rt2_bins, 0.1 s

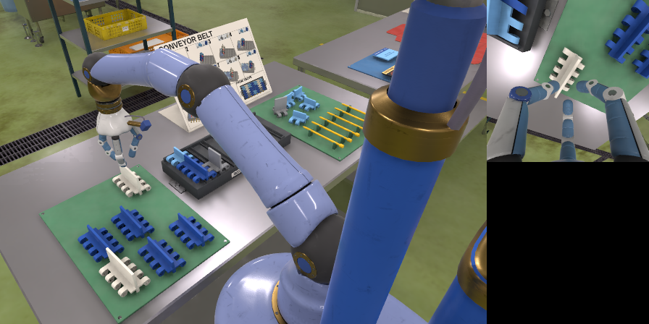R 668 49 109, -1 -1 -100, 1 100 -1, 31, tips 0 -24 147, 20 12 146, -20 12 146. Base. Camera -131 369 725, 56 -54 -62, -69 -72 0

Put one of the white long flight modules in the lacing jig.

0 128 128 123 130 127 128 199 128 128 128 128 128 128 128 128 128 128 128 128
